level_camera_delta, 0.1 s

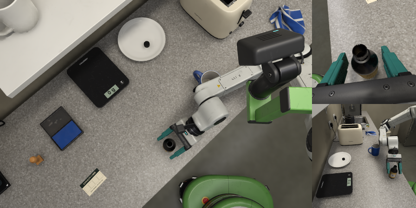R 27 996 75, -66 60 -45, -56 0 83, 69. Camera 1059, -1 97 23, 100 2 0

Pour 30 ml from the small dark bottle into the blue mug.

R496519497500500500500
